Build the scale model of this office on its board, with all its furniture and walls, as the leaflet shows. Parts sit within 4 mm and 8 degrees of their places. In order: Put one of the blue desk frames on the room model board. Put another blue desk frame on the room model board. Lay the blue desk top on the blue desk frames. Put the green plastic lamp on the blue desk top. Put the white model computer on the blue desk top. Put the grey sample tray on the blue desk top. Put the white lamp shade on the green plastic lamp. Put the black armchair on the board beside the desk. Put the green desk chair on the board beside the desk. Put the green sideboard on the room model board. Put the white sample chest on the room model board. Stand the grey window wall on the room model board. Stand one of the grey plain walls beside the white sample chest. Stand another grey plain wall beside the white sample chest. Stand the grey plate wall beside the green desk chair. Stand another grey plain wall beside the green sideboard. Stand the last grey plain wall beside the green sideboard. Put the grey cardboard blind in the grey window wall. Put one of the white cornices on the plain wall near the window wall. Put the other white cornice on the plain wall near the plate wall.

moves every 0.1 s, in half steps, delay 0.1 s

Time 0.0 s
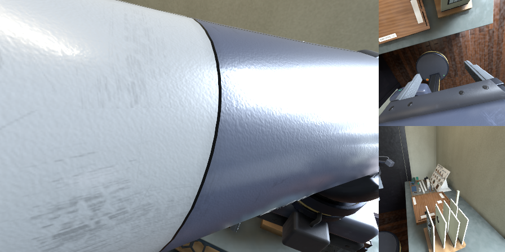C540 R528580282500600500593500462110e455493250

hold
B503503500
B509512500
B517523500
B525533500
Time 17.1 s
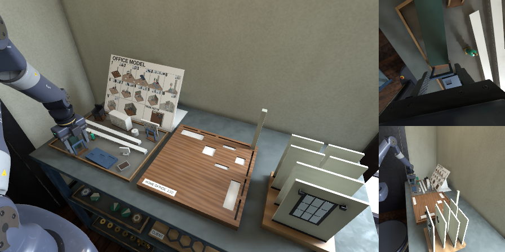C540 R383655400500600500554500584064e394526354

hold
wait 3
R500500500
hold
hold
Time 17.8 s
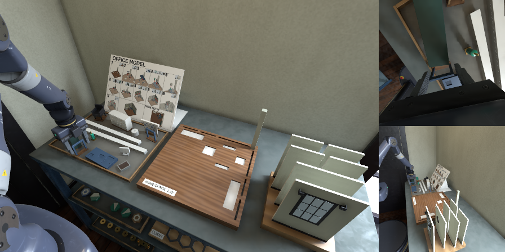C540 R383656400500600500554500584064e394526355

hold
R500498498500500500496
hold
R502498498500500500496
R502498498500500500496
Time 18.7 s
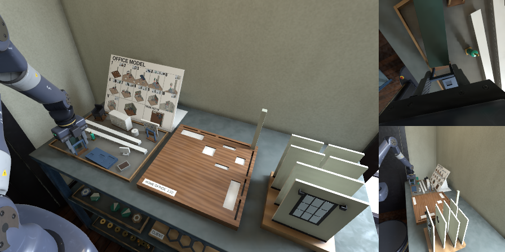C540 R383655400500600500554500584052e394526354

hold
R500500498500500500496
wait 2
R502482496
R502462496
R504442496
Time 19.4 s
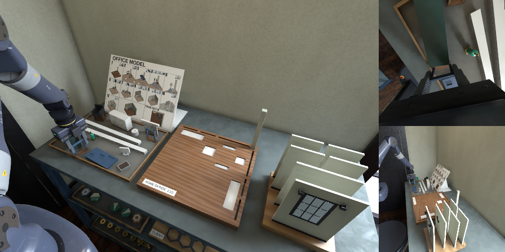C540 R383653400500600500554500584052e394524352

R508430497
R524428496500508500500
R544436495500514500500
R567462491500520500500
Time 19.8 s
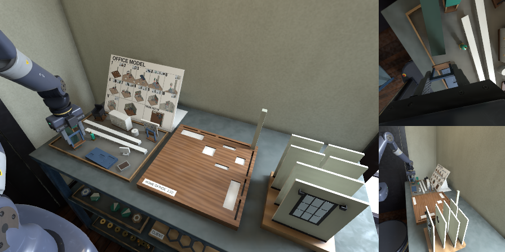C540 R387638399500600500557500582052e399514344

R581490486500526500500
R591500485500528500500
R596498483500528500500
R593494485500528498500
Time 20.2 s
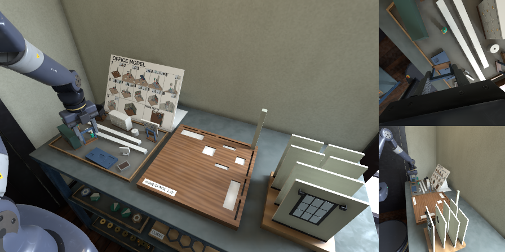C540 R405636397499600500572501570052e409512342

R591494487500526498500
R591498487500526500500
R591500487500528500500
R591500487500528498500
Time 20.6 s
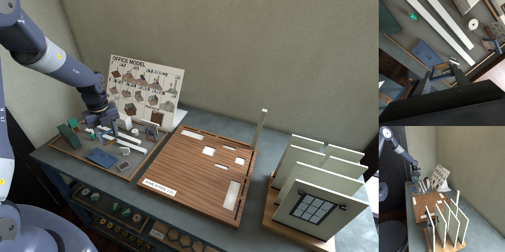C540 R425635394499600500585501553052e420511340

R593498487500526498500
R593498485500526500500
R591498485500528500500
R591498487500528498500
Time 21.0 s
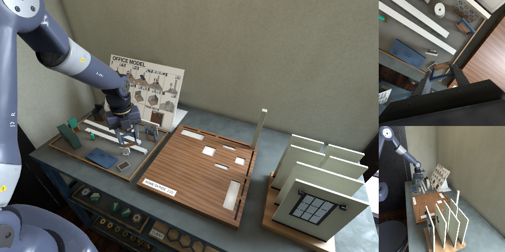C540 R445635391499600500594501535052e430512339

R587496486500526498500
R587494486500526500500
R587494488500526500500
R591496487500528498500
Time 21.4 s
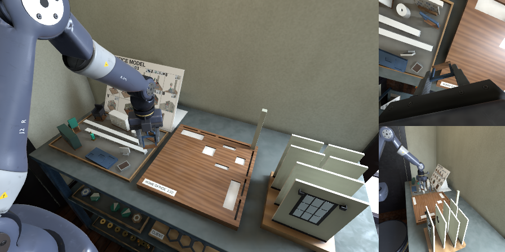C540 R465634388499600500599501514052e440514337

R594494483498528498500
R594494483500528500500
R590498483500526500500
R589504485500526498500
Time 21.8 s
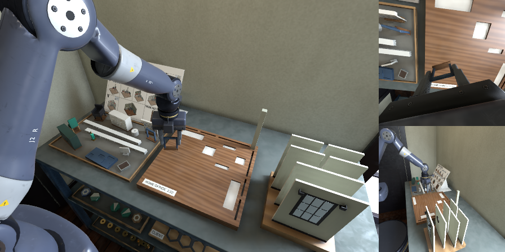C540 R485634384499600500600501493052e450517335

R591510487500526498500
R589514489500522500500
R589518489500520500500
R585520486500518498500
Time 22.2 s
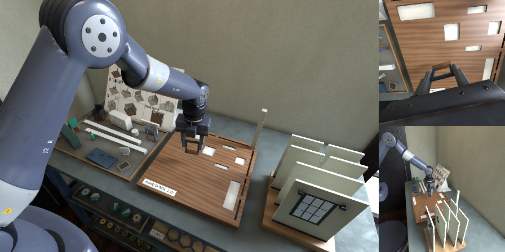C540 R508637381499600500596501473052e461526335

R581518484500516498500
R577514484500514498500
R573512483500514500500
R557510486500512500500
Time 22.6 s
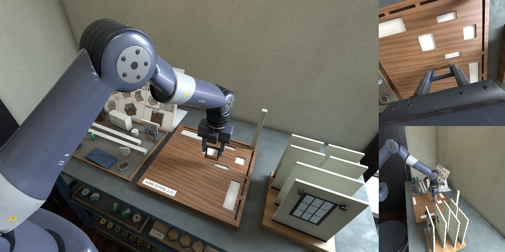C540 R524640378499600500593500463052e471535333

R539508491500508498500
R520504498
hold
hold
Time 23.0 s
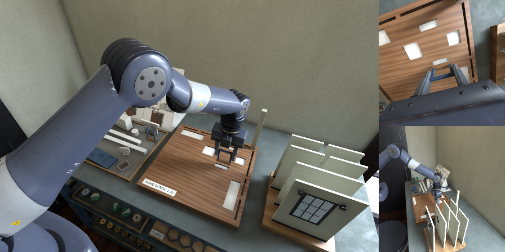C540 R531642377500600499591500459052e474539333

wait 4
R498498498
hold
hold
R496508500
R496518502502500500500
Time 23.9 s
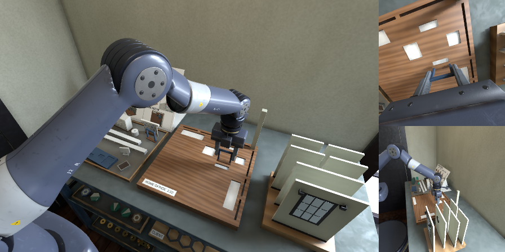C540 R531643377500600500591500459052e474539333

R496524502
R494528502
R496528502
R498524502
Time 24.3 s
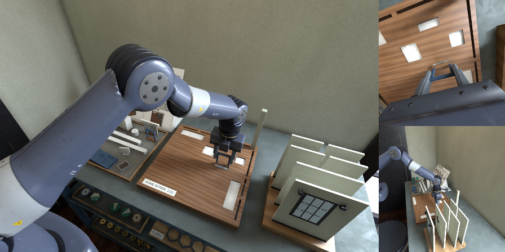C540 R530649378500600500591500459052e475542335

R498512500
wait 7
R498502498
R498498498
hold
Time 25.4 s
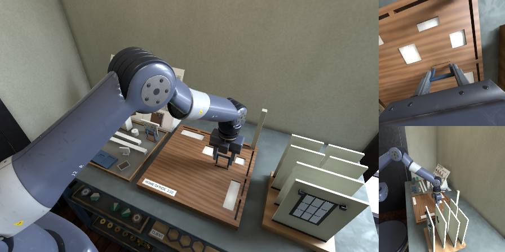C540 R530650378500600500591500459052e475543335

R498498496
hold
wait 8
R500498496
R500500496
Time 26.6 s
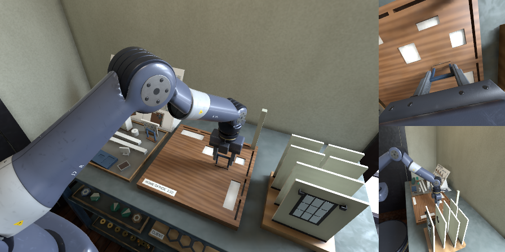C540 R530650377500600500591500459052e475543335

R500502498
R498504498
R498506498
R498508498
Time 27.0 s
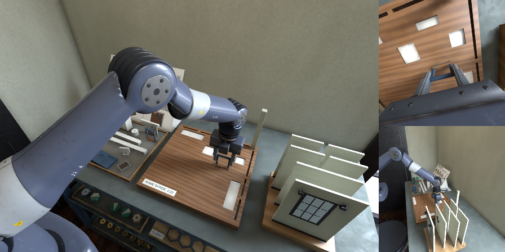C540 R530650377500600500591500459052e475543335

R498510498
hold
hold
hold
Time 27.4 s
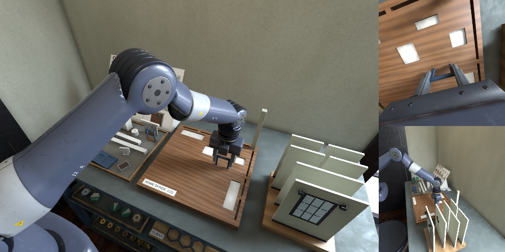C540 R530651377500600500591500459052e476543335

hold
hold
hold
hold
hold
R500502498
hold
R500506498
R502508498
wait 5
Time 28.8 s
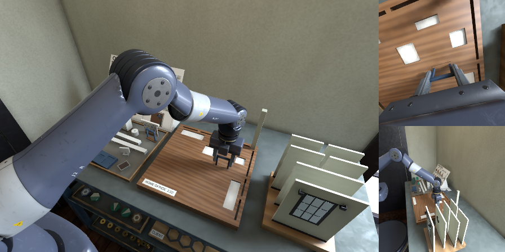C540 R530651377500600500591500459052e476544335

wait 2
R500504498
R500498498
R500494498
R500492498
R500492498
hold
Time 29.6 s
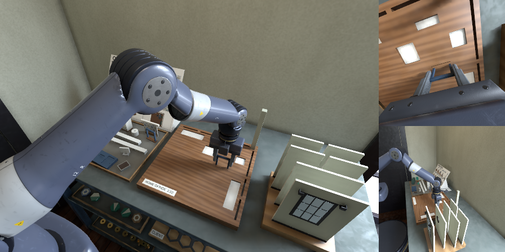C540 R530651377499600500591501459052e476543335

R500496500
hold
hold
R500498498
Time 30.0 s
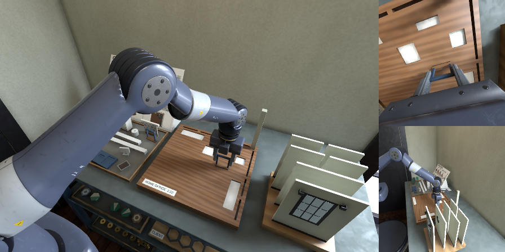C540 R530650377499600500591501459052e476543335

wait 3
R500500498500498500490
R500504498
R500506498
R500504498
R500504498
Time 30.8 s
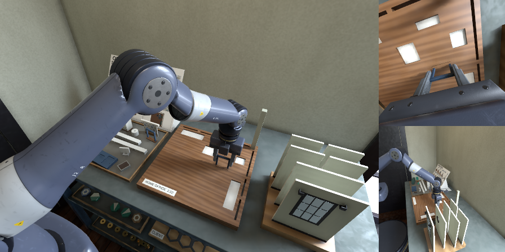C540 R530651377499600500592501460051e476544335

R500508498
R500512498
R500514498
hold
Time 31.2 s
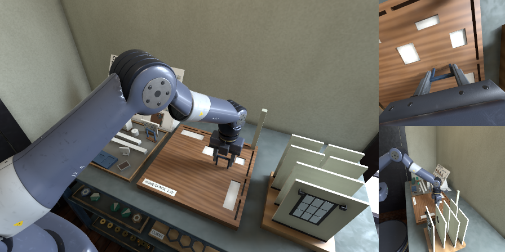C540 R530651377500600500591500460051e476544335

R500516498
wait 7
R500510498
R500504498
R500498498
R500494498
R500492498
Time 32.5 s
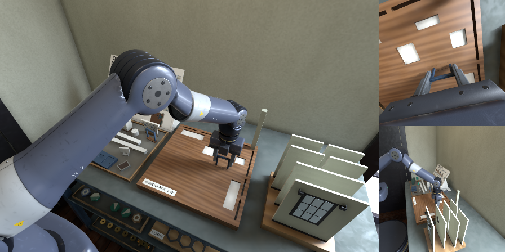C540 R530651377499600500592501460051e476544335

hold
hold
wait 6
R500502498
R500506498
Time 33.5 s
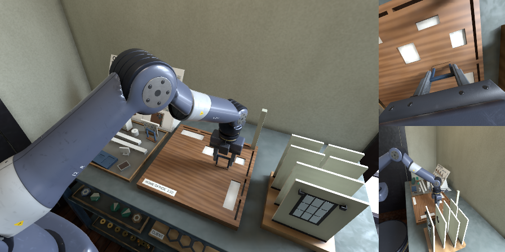C540 R530651377499600500592501460051e476543335

hold
hold
hold
R500500498500500498517
hold
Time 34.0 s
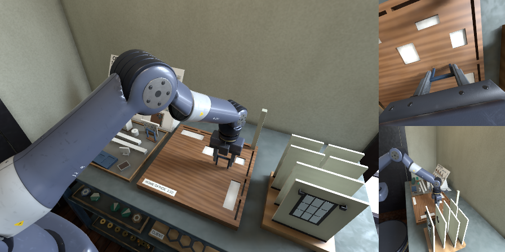C540 R530651377499600500592501460051e476544335

hold
hold
hold
hold
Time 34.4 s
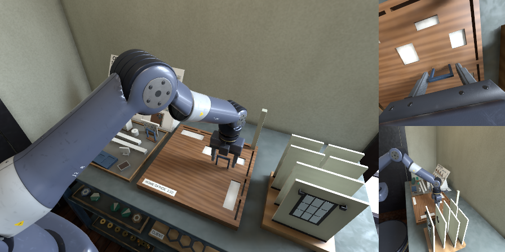C540 R530652377500600500592500460068e476544335

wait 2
R498482498
R498464498
R498446498
R492436501
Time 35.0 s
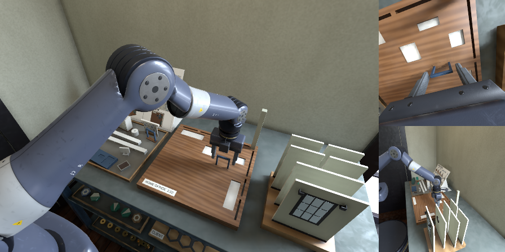C540 R530645377500600500592500460068e474539334

R469444514500502500500
R444464528500504502500
R429484539500506502500
R427496543500506500500
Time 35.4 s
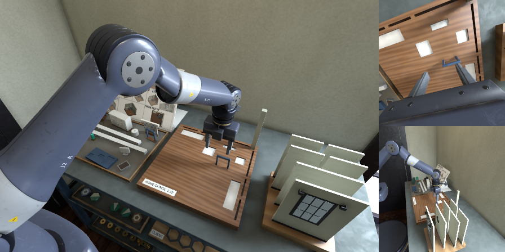C540 R520636383499600501590501457068e467532335

R424500544500506500500
R426498545500506500500
R423498542500506500500
R421498540500506500500
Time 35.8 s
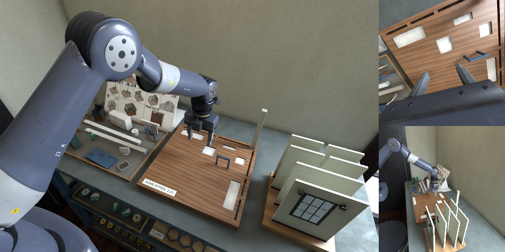C540 R503637393500600500588500453068e459529341

R423496540502506500500
R423498540502506500500
R425498541500506500500
R427498543500506502500
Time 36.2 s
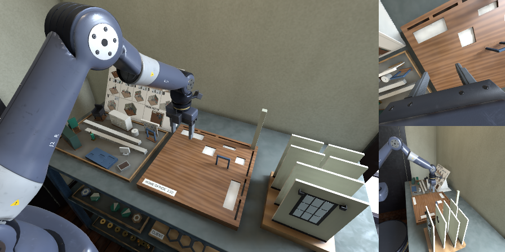C540 R486636403500600500586500449068e450527346

R429500543500506502500
R427500543500504500500
R422500544500504500500
R423502542502506500500
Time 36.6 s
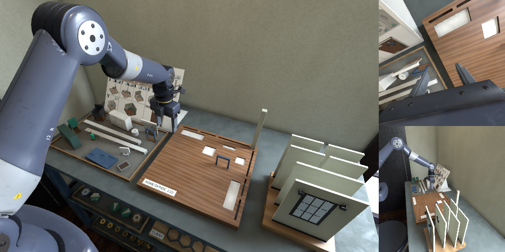C540 R468637414500600500584500445068e441528351

R429510537
R442516528500502500500
R457518517
R469516508
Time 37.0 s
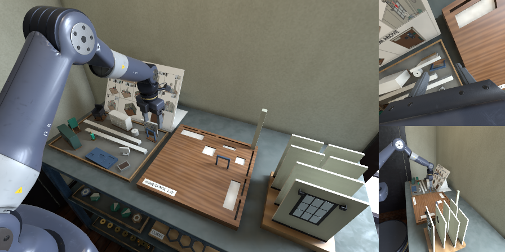C540 R457640420500600500583500444068e435531356

R484510503
hold
hold
hold
hold
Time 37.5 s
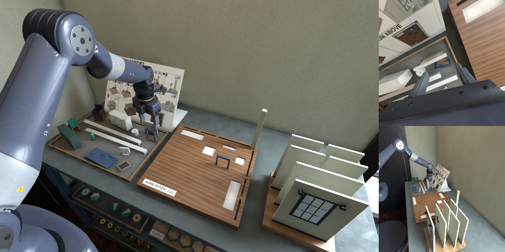C540 R455641421500600500583500444068e434532356

hold
R502498496
hold
R502498498
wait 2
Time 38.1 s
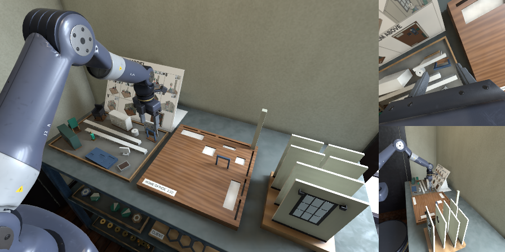C540 R455641421500600500583500444068e434532356

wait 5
R498514496500500500496
R496530494
R496542494
R496546496
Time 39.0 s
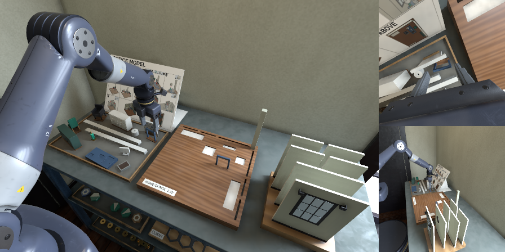C540 R455647420500600500583500444064e435534358

R496542496
R498534496
R500520496
hold
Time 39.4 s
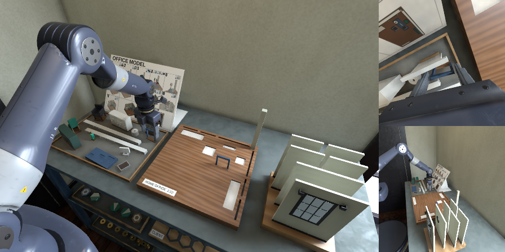C540 R454655420500600500583500444064e435539361

R500498498502502502500
hold
R500498498500500500500
hold
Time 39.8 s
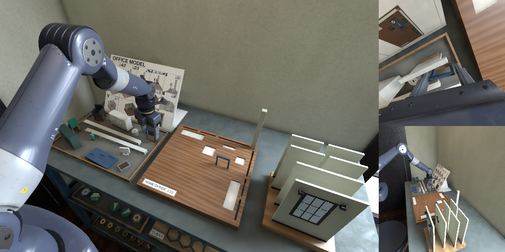C540 R454655420500600500582501443064e435539360

R500498498500500500496
hold
R502498498500500500496
hold
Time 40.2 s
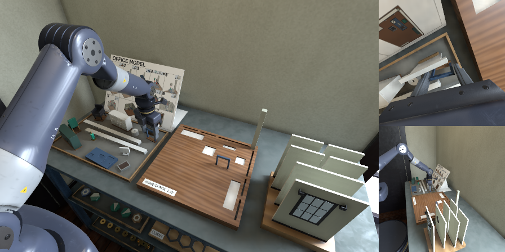C540 R454655420500600500582501443057e436539360

R500498498500500500496
hold
R500498498500500500496
hold
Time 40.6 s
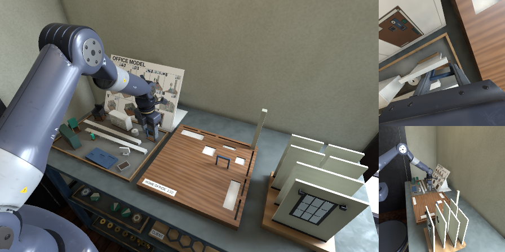C540 R455655420500600500582500443052e435539360

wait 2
R500482498500500500496
R500464496
R504444494
R515436491500498500500
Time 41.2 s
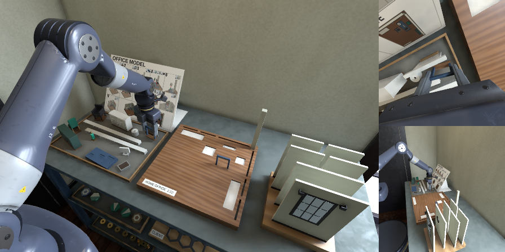C540 R455648419500600500582500443052e435534358

R545452483500494500500
R574482475500492500500
R588498473500490500500
R588502473500490500500
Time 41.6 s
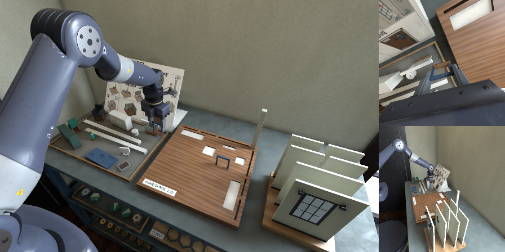C540 R469642415499600500586501448052e442532353

R586502478500492500500
R585504484500492500500
R585506486500494498500
R587504486500496498500
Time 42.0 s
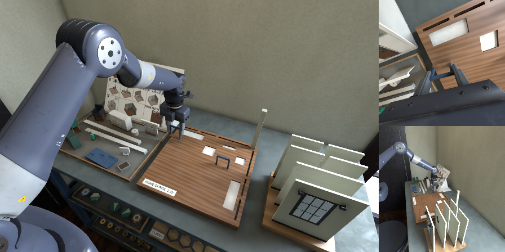C540 R488643411499600500588501453052e452536351

R591500489500494500500
R593500493500494500500
R585502494502496498500
R577506494502496498500
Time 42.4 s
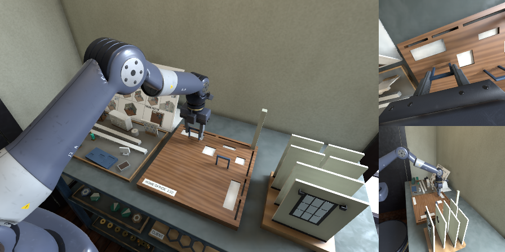C540 R508644409499600500590501457052e462545350

R559504492500496498500
R543502493
R520498496
R504500498
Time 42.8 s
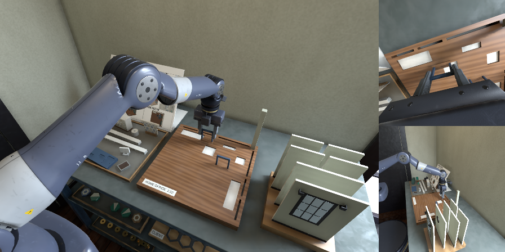C540 R518645408500600500591500458052e467552349

R500498500
hold
B500499500
B501490500
B504476500
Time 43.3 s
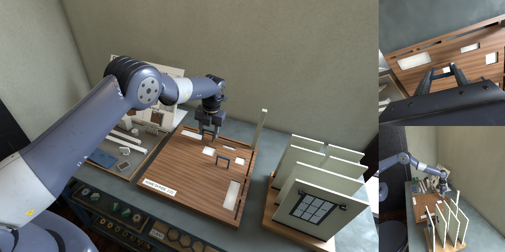C540 R519645408500600500591500458052e468552349

B506462500
B507455500
B506456500
B505465500
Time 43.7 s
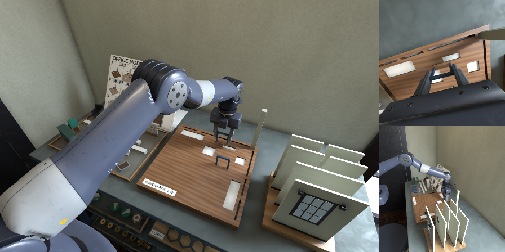C540 R537645403500600500591500458052e486552344

B503479500
hold
hold
hold
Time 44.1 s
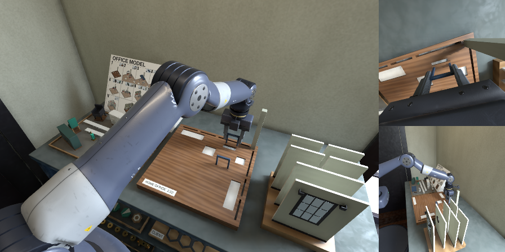C540 R542645402500600500591500458052e491552343

hold
hold
hold
hold
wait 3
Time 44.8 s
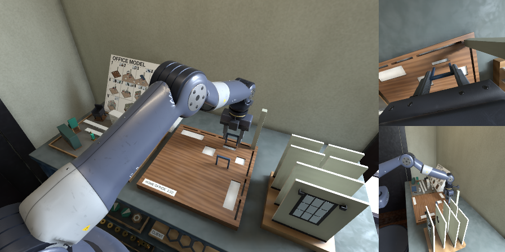C540 R542645402500600500591500458052e491552343

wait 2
R498506500
R496514502
R494516504
R494512502
R496508500
